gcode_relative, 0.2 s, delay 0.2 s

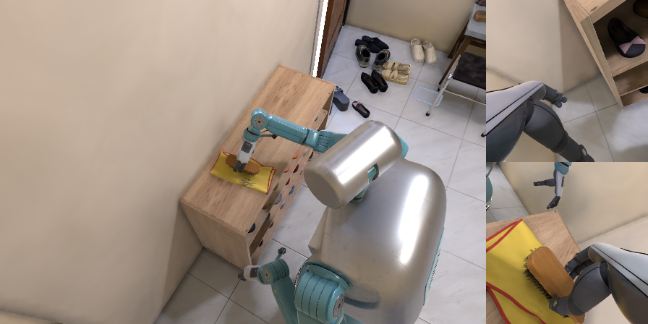R 608 -147 678, 26 5 -97, -10 99 2, 42, tips 15 16 124, 21 73 125, 4 74 125. L 342 191 543, -19 -7 -98, -92 -33 20, 96, tips 15 12 123, 21 -106 124, 4 -106 125. Camera 169 425 1853, 32 -42 -85, -86 -51 -7

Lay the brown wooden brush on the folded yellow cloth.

T1 G91 G1 X0.6 Y0.2 Z-7.5 A0.0 B0.0 C0.0 S27.9
